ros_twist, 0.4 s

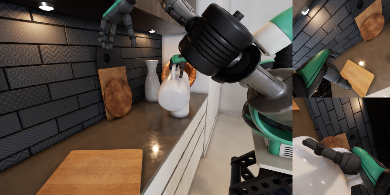R 502 -149 357, 49 -35 -80, 84 44 32, 8, tips 122 16 48, 24 40 63, 6 38 65, -9 32 61, -25 33 79. L 538 261 508, 0 0 -100, -100 0 0, 96, tips 15 12 123, 21 -106 124, 4 -106 125, -13 -107 122, -28 -104 102. Camera 174 688 467, 51 -81 -28, -85 -52 -4

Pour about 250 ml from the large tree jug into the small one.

right_twist: {linear: {x: 0.001, y: 0.000, z: -0.006}, angular: {x: -0.01, y: -0.02, z: 0.00}}
right_gripper: {position: 0.010}
right_thumb: {thumb_x: 0.000, thumb_y: 0.000, thumb_z: 0.000}
right_index: {index_x: 0.000, index_y: 0.000, index_z: 0.000}
right_middle: {middle_x: -0.004, middle_y: 0.001, middle_z: 0.002}
right_ring: {ring_x: 0.000, ring_y: 0.003, ring_z: -0.009}
right_little: {little_x: -0.003, little_y: -0.008, little_z: -0.015}
left_twist: {linear: {x: 0.000, y: 0.000, z: 0.000}, angular: {x: 0.00, y: 0.00, z: 0.00}}
left_gripper: {position: 0.096}
left_thumb: {thumb_x: 0.000, thumb_y: 0.000, thumb_z: 0.000}
left_index: {index_x: 0.000, index_y: 0.000, index_z: 0.000}
left_middle: {middle_x: 0.000, middle_y: 0.000, middle_z: 0.000}
left_ring: {ring_x: 0.000, ring_y: 0.000, ring_z: 0.000}
left_little: {little_x: 0.000, little_y: 0.000, little_z: 0.000}
